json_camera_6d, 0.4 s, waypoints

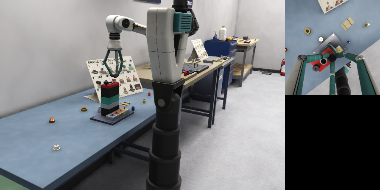R -157 -112 1441, -2 95 30, 98 8 -17, 18, tips 0 -16 199, 13 7 199, -13 7 199. Base. Camera 548, 3 -96 -29
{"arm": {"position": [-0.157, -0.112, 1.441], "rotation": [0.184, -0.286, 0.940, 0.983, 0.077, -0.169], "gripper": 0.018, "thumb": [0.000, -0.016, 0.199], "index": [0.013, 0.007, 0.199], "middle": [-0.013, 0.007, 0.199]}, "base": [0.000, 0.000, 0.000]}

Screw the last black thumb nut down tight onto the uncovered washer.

{"arm": {"position": [-0.162, -0.110, 1.436], "rotation": [0.164, -0.286, 0.944, 0.986, 0.073, -0.149], "gripper": 0.004, "thumb": [0.000, -0.003, 0.195], "index": [-0.003, -0.005, 0.192], "middle": [0.002, -0.003, 0.193]}, "base": [0.000, 0.000, 0.000]}
